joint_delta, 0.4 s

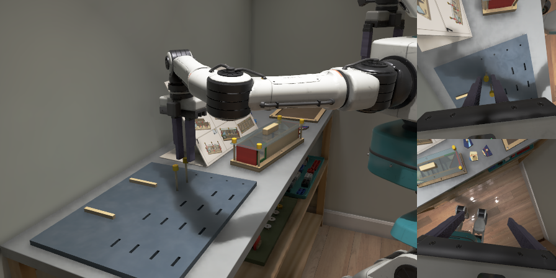R joints 112 40 -68 111 -59 115 -98, 336 -163 295, 0 0 -100, 0 -100 0, 128. L joints 96 80 -90 90 -89 98 -56, 410 511 94, -5 1 -100, -91 -41 4, 29. Torso joints 254. Base. Camera -465 907 483, 83 -45 -34, -48 -88 -2

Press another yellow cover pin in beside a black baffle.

L493496496497498495498471 B500500500
